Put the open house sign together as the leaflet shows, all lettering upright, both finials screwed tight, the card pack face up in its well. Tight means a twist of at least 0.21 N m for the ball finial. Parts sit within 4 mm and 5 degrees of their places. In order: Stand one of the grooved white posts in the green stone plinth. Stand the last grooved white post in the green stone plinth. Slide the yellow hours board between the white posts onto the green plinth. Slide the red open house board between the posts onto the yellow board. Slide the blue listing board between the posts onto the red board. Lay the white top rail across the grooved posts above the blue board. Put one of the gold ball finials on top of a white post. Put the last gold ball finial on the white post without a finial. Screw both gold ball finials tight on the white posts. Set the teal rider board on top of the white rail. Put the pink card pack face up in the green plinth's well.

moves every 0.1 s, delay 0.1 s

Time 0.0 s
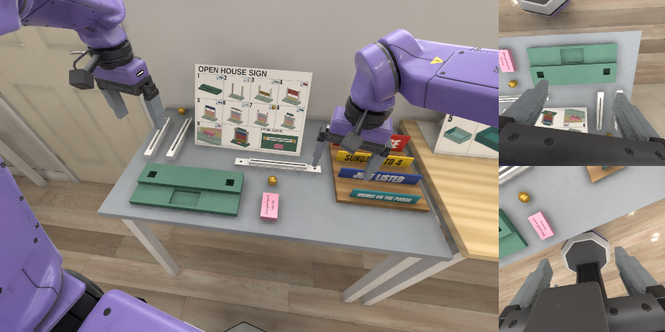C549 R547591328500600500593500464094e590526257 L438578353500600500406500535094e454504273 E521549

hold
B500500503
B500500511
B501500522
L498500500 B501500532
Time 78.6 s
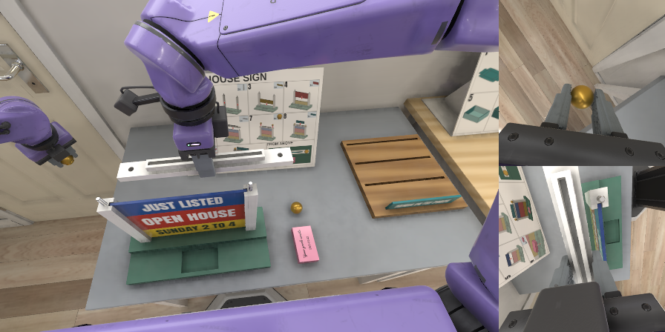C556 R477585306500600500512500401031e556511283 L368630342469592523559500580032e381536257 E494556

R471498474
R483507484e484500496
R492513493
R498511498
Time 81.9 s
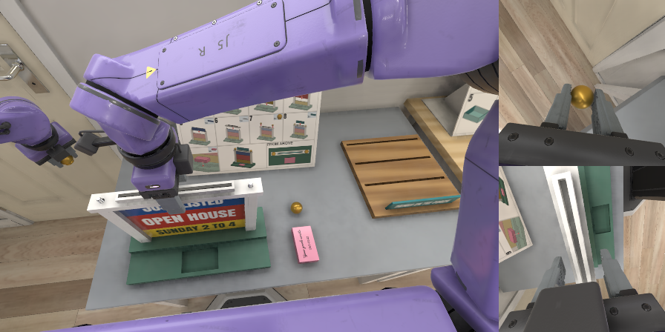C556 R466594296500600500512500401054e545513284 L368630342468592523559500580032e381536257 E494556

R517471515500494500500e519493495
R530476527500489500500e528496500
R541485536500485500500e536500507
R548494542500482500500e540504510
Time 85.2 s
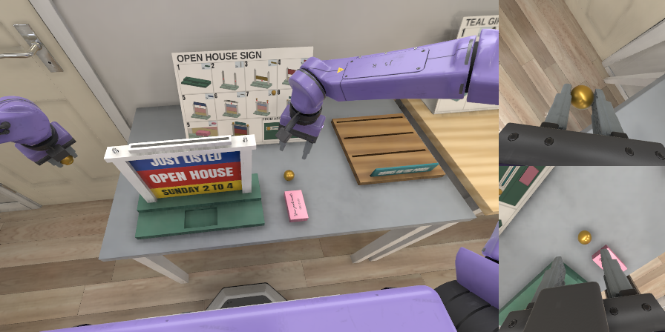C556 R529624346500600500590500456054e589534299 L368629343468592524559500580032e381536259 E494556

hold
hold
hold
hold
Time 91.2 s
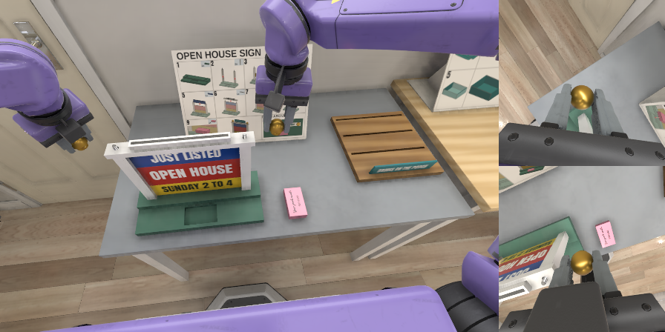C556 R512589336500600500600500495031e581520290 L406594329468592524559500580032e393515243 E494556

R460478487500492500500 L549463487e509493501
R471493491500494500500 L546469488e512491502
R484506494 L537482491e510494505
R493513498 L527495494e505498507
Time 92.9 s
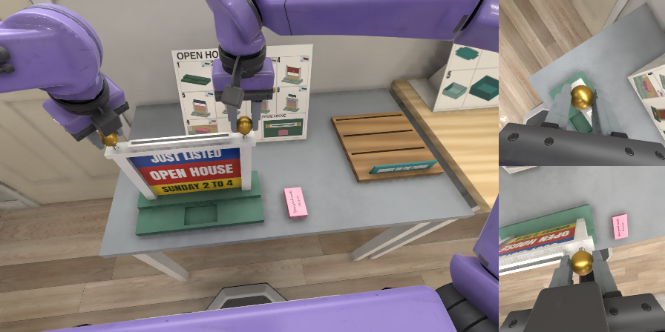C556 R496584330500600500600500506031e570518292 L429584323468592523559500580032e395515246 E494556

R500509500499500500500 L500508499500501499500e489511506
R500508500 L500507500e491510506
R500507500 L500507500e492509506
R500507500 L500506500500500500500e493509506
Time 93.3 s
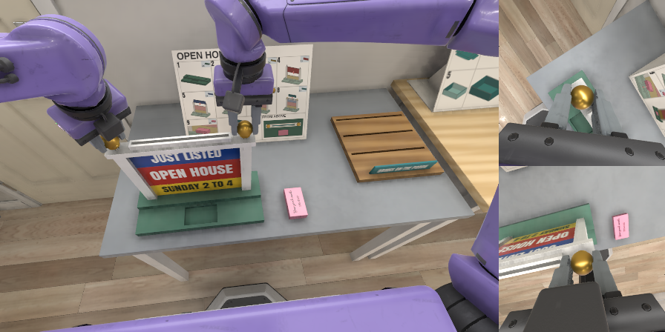C556 R496587330500600499600500506031e570519293 L429587322469592523560500580032e392518248 E494556

R500506500 L500506500e494508506
Le496506504
R500502499
hold
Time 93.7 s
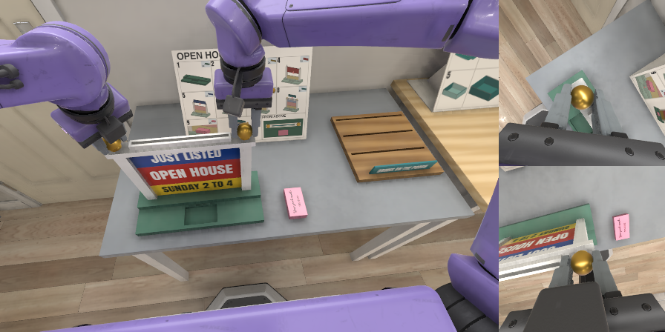C556 R496588331500600499600500506031e570520293 L429588323469592523560500580032e389521250 E494556

L500502500
R500502501
hold
R500502501500512500500 L500502500500500500514
R500502501501532500500 L500502500499500500512
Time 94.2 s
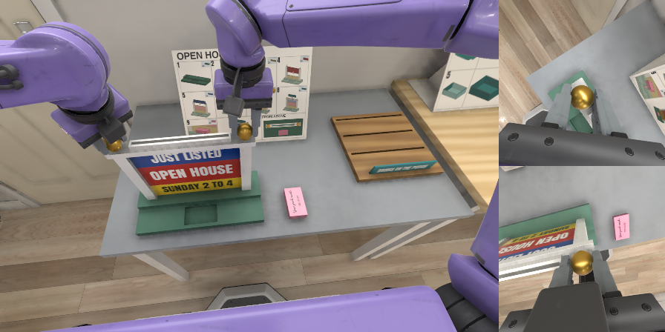C556 R496588330500600499600500506031e570520293 L429588323469592524560500580032e389521250 E494556

R500502501501551500500e497493493
R500502500501562500500
R501502500501567500500
R501502500500568500500e493490491
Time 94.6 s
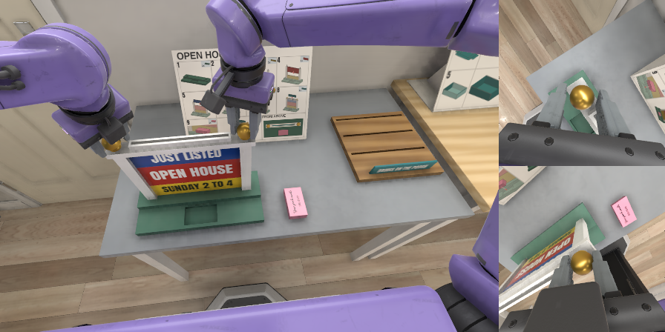C556 R496588330500600500592500461031e569518292 L429588322469592523560500580044e389521250 E494556

R500502500500568500500 L500500501500500499500
R500502500500568500500 L500500501498500497500e493507502
R500502500500568500500 L500500500496500493500e488514503
R500502500500568500500 L500500500492500489500
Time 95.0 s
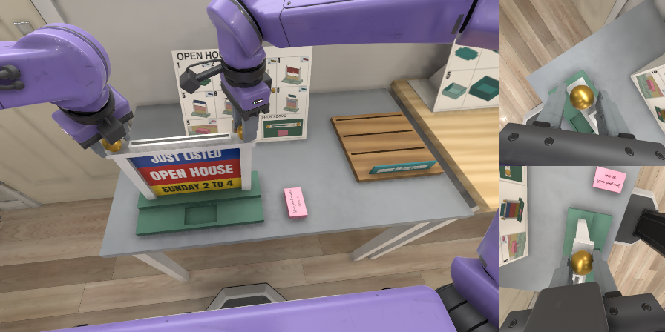C556 R496589330500600500538500408031e567515289 L429589323470593523560500580044e389522250 E494556

R500502500500569499500e488490487 L500499500490500486500e486517504
R500502500500569499500 L500499500488500485500
R501502500500569500500e485489485 L501499500488500485500
R501502500500568500500 L501498500489500485500
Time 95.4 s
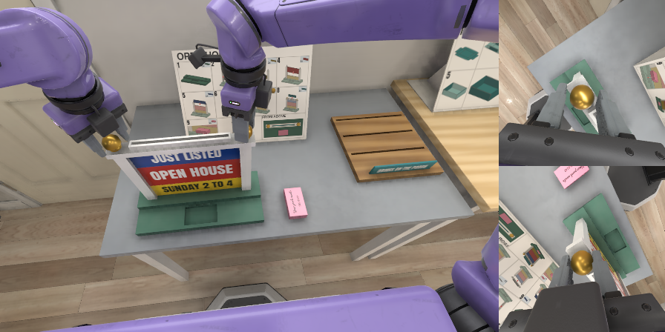C556 R496589330500600500463500407031e564512285 L429588322483598513560500580044e384527251 E494556

R501502500500568500500e490494491 L501499500491500488500
R500502500500568500500e493497495 L501499500494500491500
R500502500499568500500e496499498 L501500500496488494500
R500502500499568500500e498500500 L501500501498468497500
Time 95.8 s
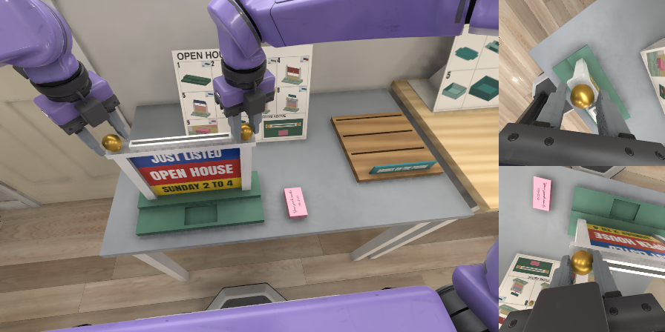C556 R497589330500600500408500460031e560509281 L429588322498600502560500580044e383530252 E494556

R500502500499569500500e497500499 L500499501499449499500
R500502500500569500500e499501501 L500499500500438500500
R500502500500569500500e501502503 L500499500500434500500
R500502500500568500500e500501501 L500500500500433500500e513483494
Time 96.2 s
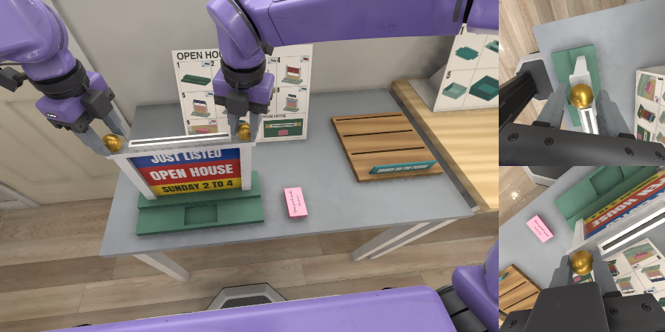C556 R496589330500600500407500536031e559509280 L429588322500600500517500599044e385526251 E494556

R500502500500568500500e500501502 L499500501500433500500e508491497
R500502500500568500500e499500500 L500500501500433500500e502498499
R500501500500568500500e499500500 L500500500500433500500e502498500
R500501501500568500500e499500501 L500500500500433500500e503497499
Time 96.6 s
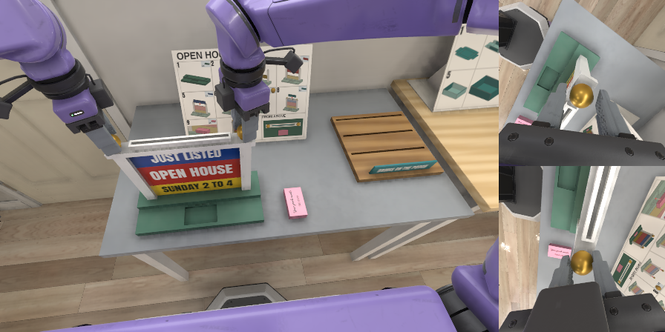C556 R496589330500600500459500591031e559509281 L429588322500600500444500583044e389521249 E494556

R500501501500568500500 L500500500500433500500e504496499
R500501501500568500500 L500500500500433500500e503497499
R500501500500557500500 L500500500500433500500e501499500
R500501500500536500500e494497495 L499500500500433500500e502498500
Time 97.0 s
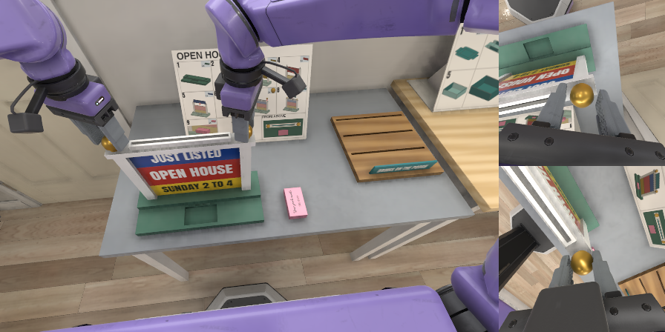C556 R496589330500600500534500594031e558509279 L429588322500600500402500520044e390520249 E494556

L500500500500433500500e503496500
L500500501500433500500e504496499
L501500500500433500500e510490497
L500500500500433500500
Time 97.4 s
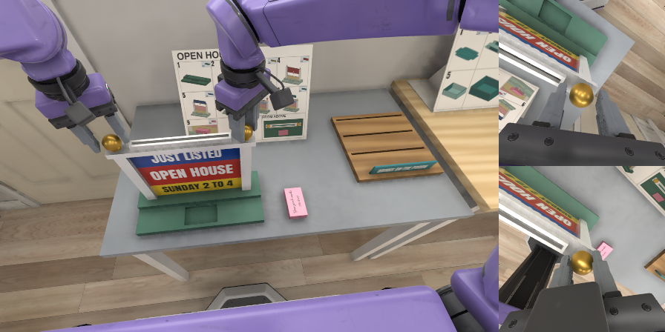C556 R496589330500600500562500579031e557508278 L429588322500600500416500446044e391519249 E494556

L500500500500444500500e520482494
L500500500500465500500
hold
L500500500500495500500
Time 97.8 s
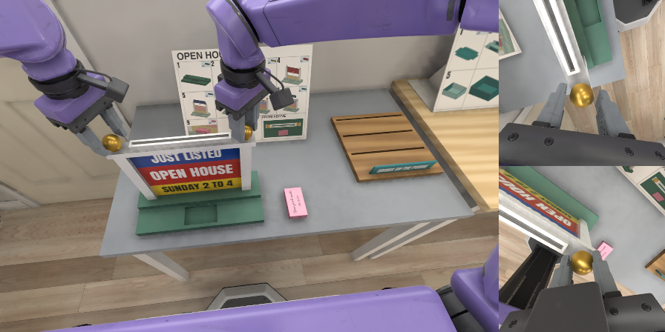C556 R496589330500600500562500578031e556508278 L429588322500600500466500406044e396514248 E494556

R500501500500500500500
R500501500
hold
L500500501500500500460
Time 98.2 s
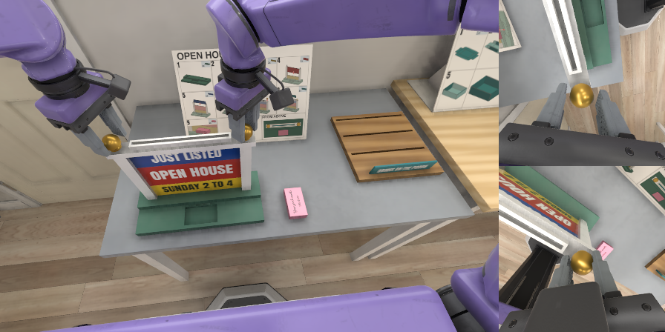C556 R496589330500600500562500578031e557508278 L429588322500600500470500405044e397514247 E494556

L500500501500500500460
L500500501500500500468
L500500500
L500500500500504500500
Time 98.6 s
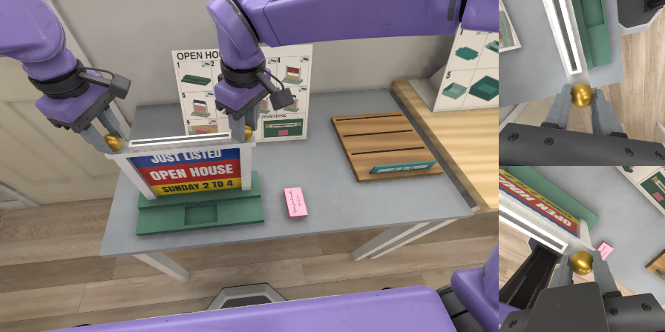C556 R496589330500600500562500578031e557508278 L429588322500600500470499405031e397514247 E494556

R500501500500500500500 L500500500500523500500
R500501500500501500500 L500500500500544500500e480518505
R500501500500502500500 L500500500500560499500
R500501500500502500500 L500500500500567499500e473528509
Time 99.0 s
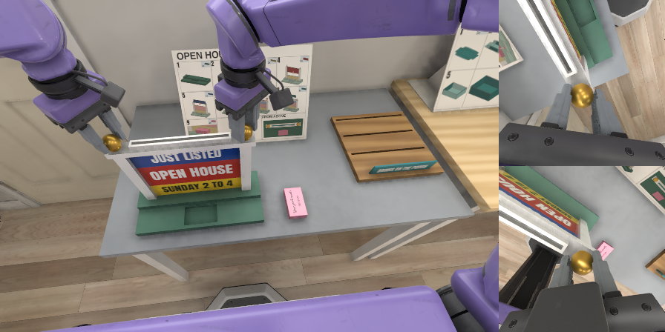C556 R496589330500600500563500578031e556508278 L429588322499600500443499418031e394516248 E494556

R500501500500502500500 L500500500500570500500
R500501500500502500500 L500500501500571500500e478527510
R500501500500502500500 L500500501500571500500
R500501500500503500500 L500500500500571500500e483526509
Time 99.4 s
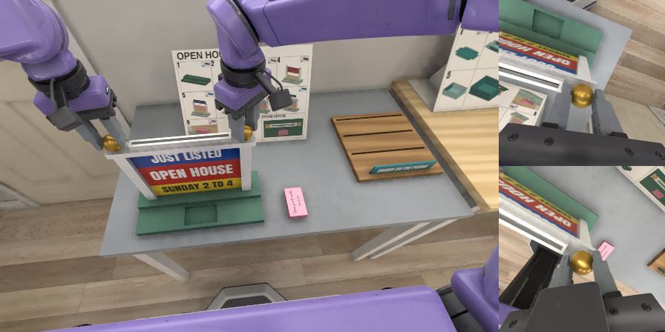C556 R496589330500600500565500576031e556508278 L429588322500600500401500484031e386525251 E494556

L500500500500570500500
R500501500500502500500 L500500500500570500500
R500501500500502500500 L500500500500571500500e489522508
R500501500500503500500 L500500500500571500500
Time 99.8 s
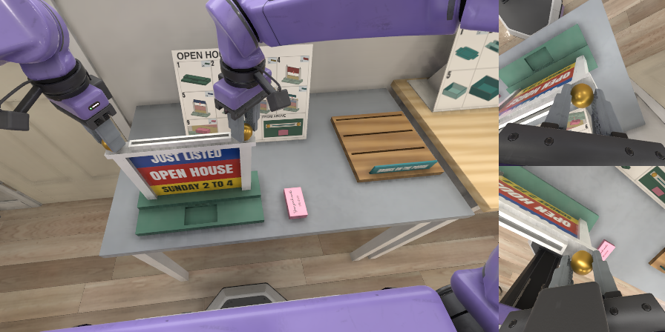C556 R496589330500600500567500574031e556508277 L429588322500600500420500560031e381533253 E494556

L500500500500571500500
R500501500500502500500 L500500500500571500500e493519508
R500501500500502500500 L500500500500571500500
R500501500500503500500 L500500500500570500500
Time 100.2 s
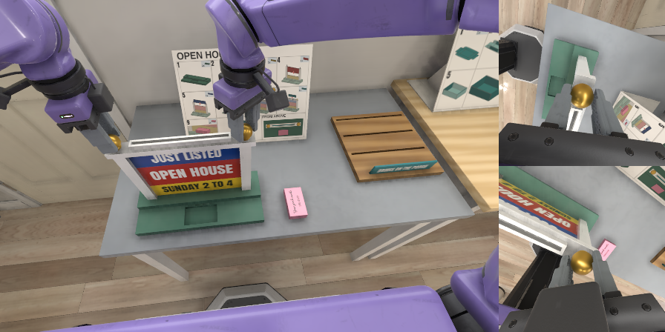C556 R496589330500600500569500572031e556508277 L429588322500600500489500599031e378539256 E494556

L500500500500570500500e495517507
R501501500500502500500 L500500500500571500500
R501501500500502500500 L500500500500571500500
R501501500500503500500 L500500500500571500500e497516507
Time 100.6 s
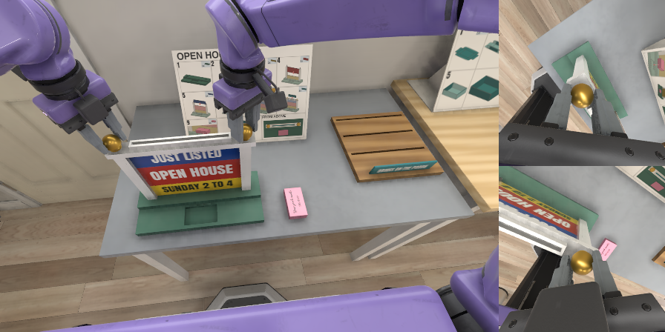C556 R496589330500600500571500570031e555507277 L429588322500600500565500576031e376545258 E494556

L500500500500571500500
R500501500500502500500 L500500500500571500500
R500501500500502500500 L500500500500571500500
R500501500500502500500 L500500500500569500500e499515507
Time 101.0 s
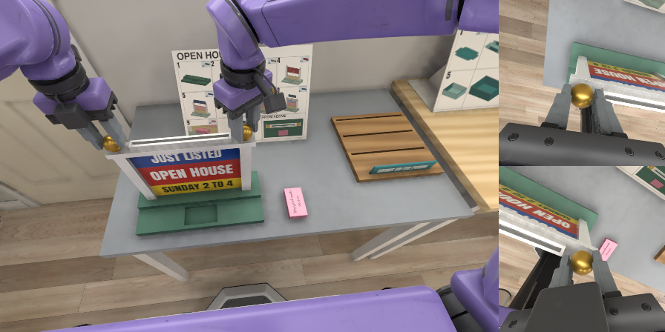C556 R496589330500600500573500568031e555507277 L429588322501600500600499505031e375550260 E494556

R500501500500502500500 L500500500500560500500
R500501500500502500514 L500500500500547500514
R500501500500501500513 L500500500500529500512
hold
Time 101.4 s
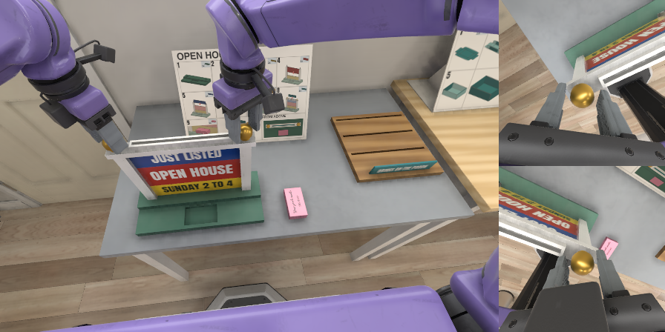C556 R496589330500600500575500566045e555507277 L429588322500600500582500443045e375554262 E494556

L501500500500505500500
R501500500500496500500 L501500500500498500500
R500500500500478500500 L500500500500478500500
R500499500500457500500 L500500500500456500500
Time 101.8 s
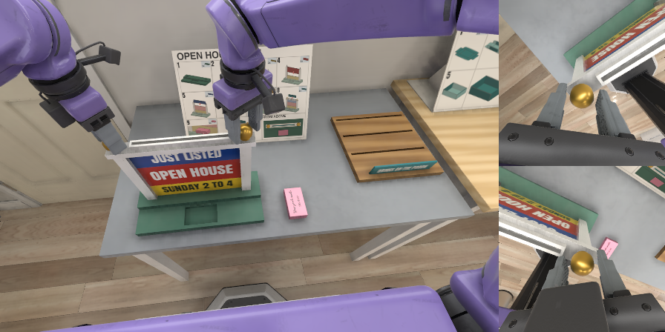C556 R496589330500600500573500568044e555507277 L429588322500600500579499439043e375555262 E494556

R500499500500441500500 L500500500500440500500e501489495
R500499500500433500500 L501499500500433500500
R501499500500431500500 L500500500500431501500
R500498500500430500500e514509514 L500499500500431500500
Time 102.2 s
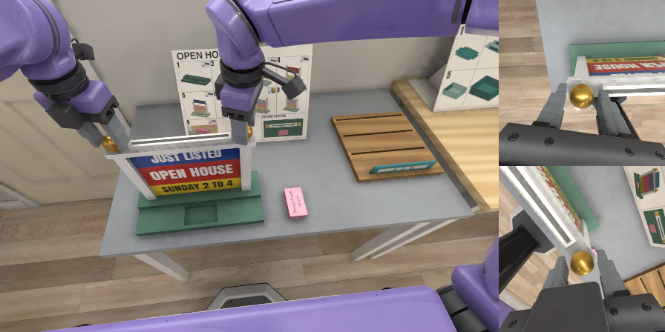C556 R496589330500600500517500599044e560510281 L429588322501600500600499500043e375551261 E494556

R500498500500430500500 L500500500500430500500e502487495
R500498500500430500500 L500500500500430500500
R500499500500430500500 L500500500500430500500
R501499500500431500500 L500500500500430500500
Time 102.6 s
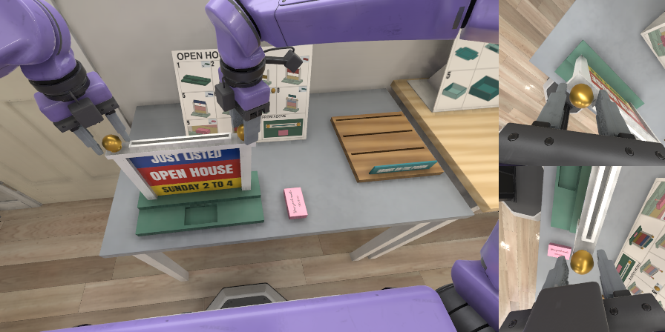C556 R496588330500600500440500580044e564513286 L429588322500600500570500572043e376547259 E494556

R501500500500431500500 L500499500500430500500e504486494
R501500500500431500500 L500499500500431500500
R500500499500430500500e507508508 L500499500500431500500
R500500500500430500500 L500500500500431500500
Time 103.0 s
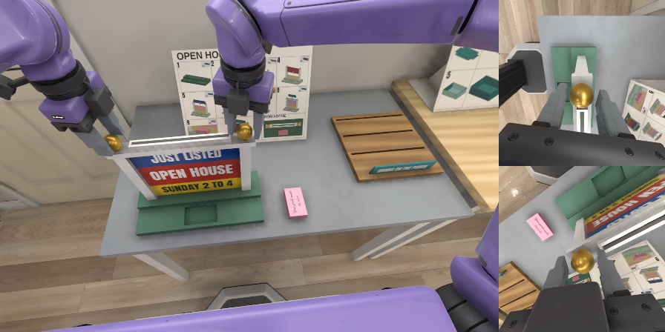C556 R496588330500600500401500514044e568516290 L429588322500600501497499600043e377542257 E494556

R500500500500430500500 L500500500500430500500
R500500500500430500500 L500500499500430500500e508482493
R500500500500430500500 L500499500500430500500
R500500500500430500500 L500500500500430500500
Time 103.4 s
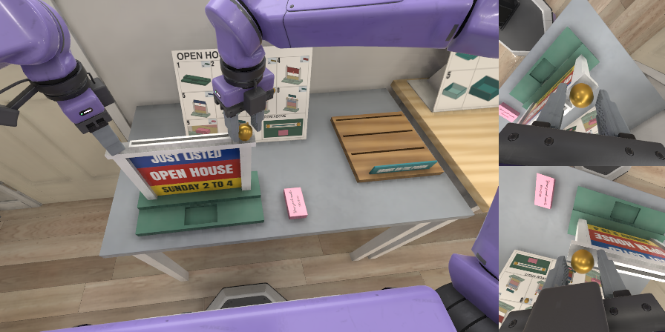C556 R496588330500600500422500438044e570519293 L429588322500600501426499567043e380535254 E494556

R500500500500430500500 L500500500500430500500e512479493
R500500500500430500500 L500500500500430500500
R501500500500431500500e503505504 L500499499500430499500
R500500500500430500500 L500499500500430499500
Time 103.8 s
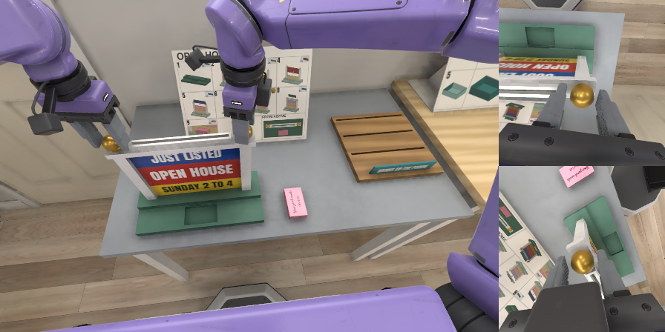C556 R496588330500600500491500400044e572522295 L429588322499600500400499493043e384528252 E494556

R500500500499430500500 L500499500500431500500e521475491
R500500500499430500500 L500499500500431500500
R500500500500430500500 L500500500500431500500e526475491
R500500500500431500500 L499500500500430500500
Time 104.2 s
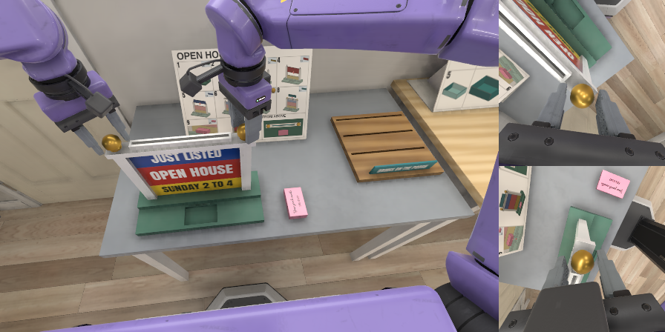C556 R496588330500600500565500424044e573524296 L429588322500600500435500424043e391520249 E494556

R500500500500430500500 L499500500500430500500e531475492
R500499500500434500500 L499499500500434500500
R500500500500452500500 L500499500500453500500
L500499500500474500500
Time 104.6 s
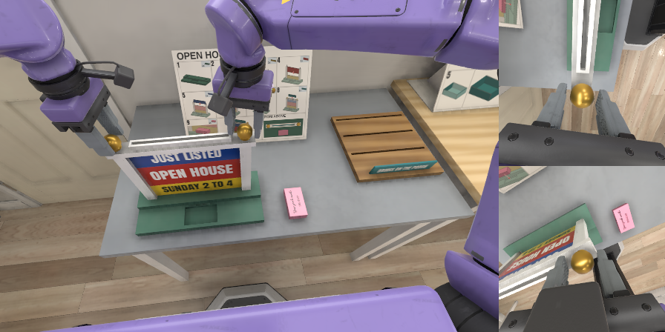C556 R496588330500600500600500491044e573526298 L429588322500600499508499400043e401511246 E494556

hold
hold
hold
hold
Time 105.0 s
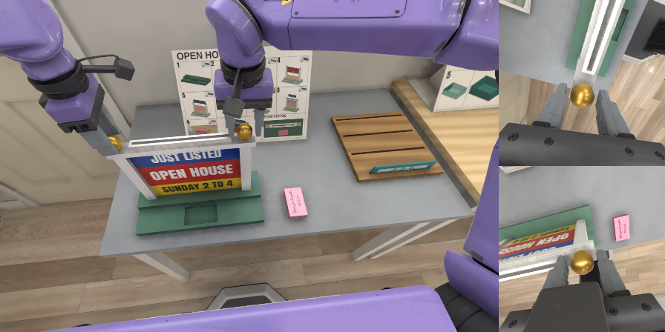C556 R496588330500600500600500506044e574526298 L429588322501600499522499403043e405509246 E494556

R501499500500500500460 L500500500500500501460
R501499500500500500460 L500500500500500501460
R500500500500500500468 L500500500500500500468
hold
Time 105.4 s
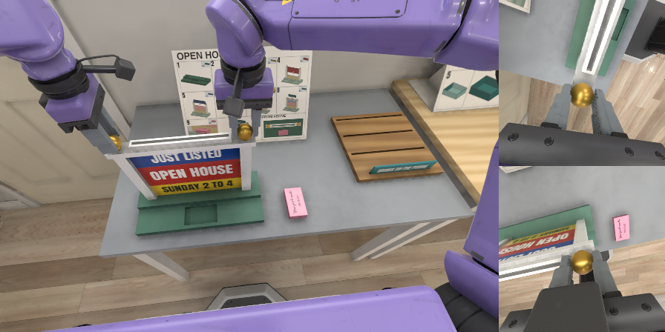C556 R496588330500600500600500506031e573526298 L429588322500600499522499403032e405509246 E494556

R500500500500512500500 L500500500500513500500e489506501
R500500500500534500500 L500500500500535500500
R500500500500555500500e498495496 L500500500500555500500e468522506
R500500500500567500500 L500500500500566500500
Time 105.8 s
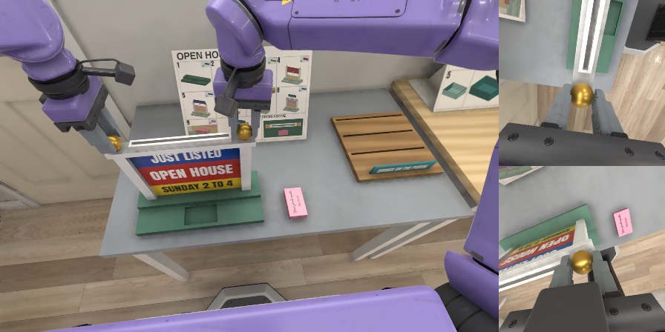C556 R496588330500600500599500485031e573526298 L429588322500600499500499400032e402510246 E494556

R500500500500571500500 L500500500500570499500e466529508
R500500500500572500500 L500500500500572499500
R500500500500572500500 L500500500500572500500e472529510
R500500500500572500500 L500500500500572500500
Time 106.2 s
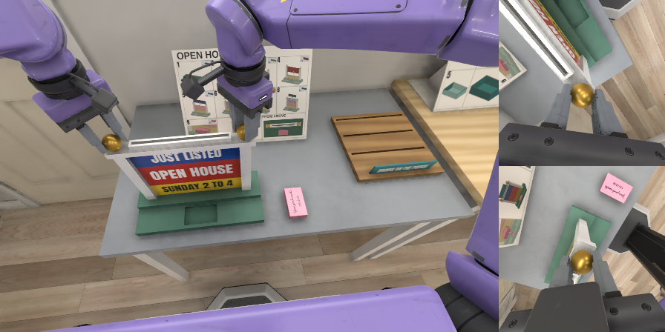C556 R496588330500600500557500418031e573524297 L429588322500600500428500430032e392519249 E494556

R500500500500573500500e497492494 L500500500500572500500e478528510
R500500500501573500500 L500500500500572500500
R500500500501573500500 L500500500500572500500
R500500500501572500500 L500500500500572500500e486524509
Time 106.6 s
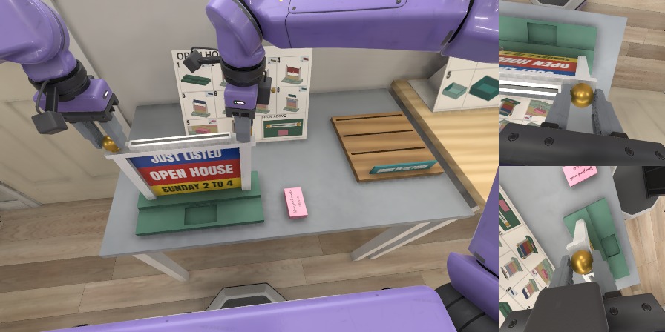C556 R496588330500600500478500402031e572522295 L429588322500600500400500506032e384528252 E494556

R500500500500572500500 L500500500500572500500
R500500500500572500500 L500500500500573500500
R500500500500573500500e494490491 L500500500500573500500e491521508
R501500500500573500500 L500500500500572500500
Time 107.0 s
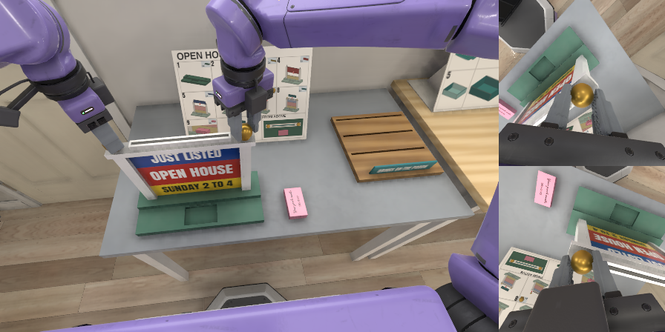C556 R496588330500600500413500450031e570520293 L429588322500600500437500578032e380535254 E494556

R501500500500573500500 L500500500500572500500
R500500500500572500500 L500500500500572500500e494519507
R500500500500572499500 L500500500500573500500
R500500500500572499500 L500500500500572500500
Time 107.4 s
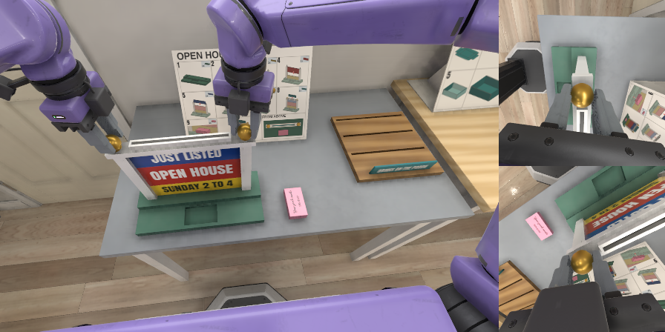C556 R496588330500600500405500531031e568517290 L429588322500600500515500599032e377541257 E494556

R500500500500573500500e489488487 L500500500500572500500
R500500500500573500500 L500500500500572500500
R501500500500573500500 L500500500500573500500e496518507
R500500500500572500500 L500500500500573500500
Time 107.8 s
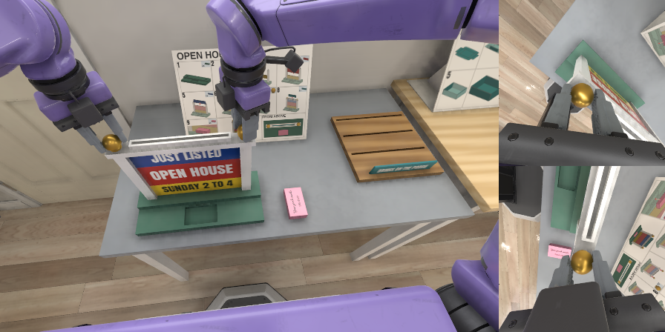C556 R496588330500600500459500591031e565513286 L429588322500600500583500555032e376547259 E494556

R500500500500572500500 L500500500500572500500
R500500500500572500500 L500500500500572500500
R501500500500567500500 L500500500500566500500
R501500500500556500500e484492485 L500500500500555500500e499513505
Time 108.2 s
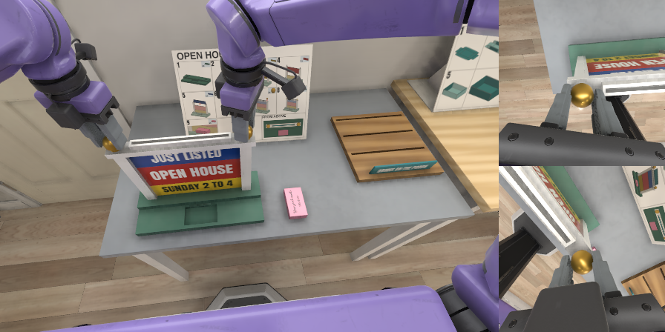C556 R496588330500600500539500592031e560510281 L429588322500600500597500476032e375552261 E494556

R500500500500539500514 L500500500500539500515
R500500500500522500513 L500500500500522500512
hold
hold
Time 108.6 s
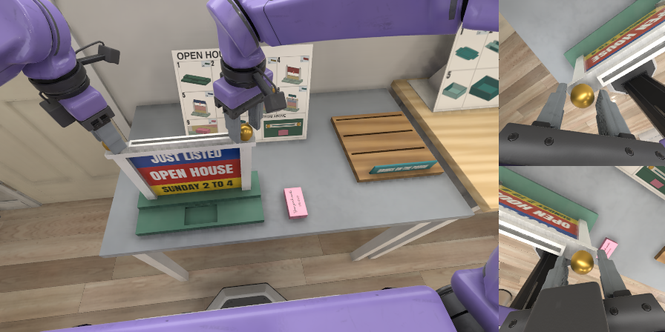C556 R496588330500600500574500567044e556508277 L429588322500600500578499438044e375555262 E494556

R501500499500488500500 L501500499500489500500
R500500499500467500500 L500500499500467500500
R500500499500447500500 L500500500500447500500
R500499500500436500500 L500500500500435500500
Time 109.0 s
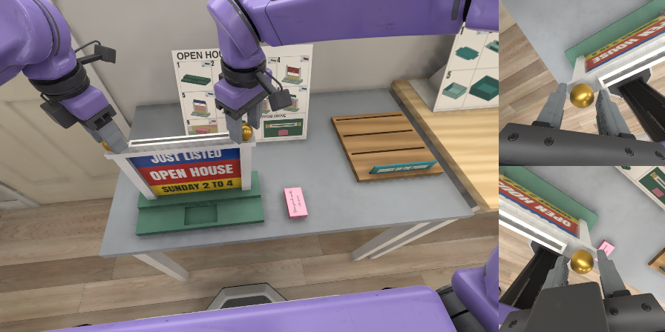C556 R496588330500600500560500580044e557508278 L429588322500600500589499454044e375554262 E494556

R501500500500432500500 L501500500500432500500e501487494
R500500501500431500500 L501500500500431501500
R500500500500430500500 L500500500500430501500
R500500500500430500500e510509512 L500499500500430500500e502487495
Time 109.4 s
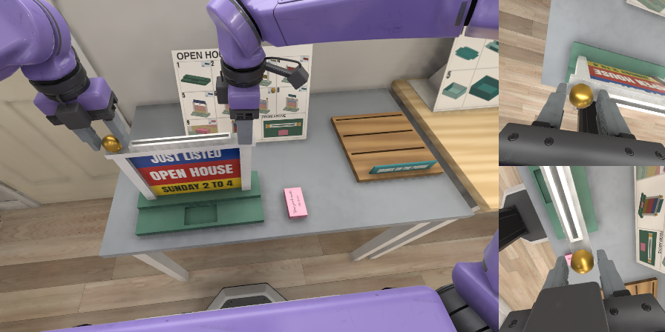C556 R496588330500600500487500599044e563511284 L429588322500600500596500529044e375550260 E494556

R500500500500430500500 L500499500500430500500
R500500500500430500500 L500499500500430500500
R500500500500430500500 L499500500500430500500
R501500500500430500500 L500500500500430500500e504485494
